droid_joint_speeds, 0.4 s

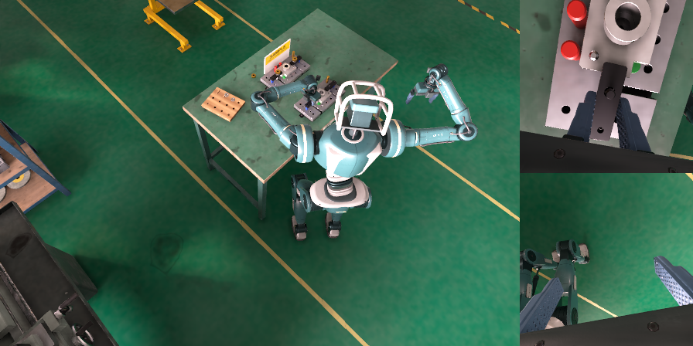R joints 41 101 -6 118 -64 115 -151, 269 -419 266, 0 0 -100, 0 -100 0, 110. L joints 91 37 -92 109 -95 76 22, 452 88 73, 14 -17 -97, -77 -64 0, 26. Torso joints 325. Base. Camera -775 477 1668, 44 -3 -90, -7 -100 0

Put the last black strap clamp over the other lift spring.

[-0.01, 0.00, 0.01, 0.00, 0.00, 0.00, 0.00, 0.00, 0.00, 0.01, 0.00, 0.01, 0.00, 0.00, 0.00, 0.64, 0.000, 0.000, 0.000, 0.000]
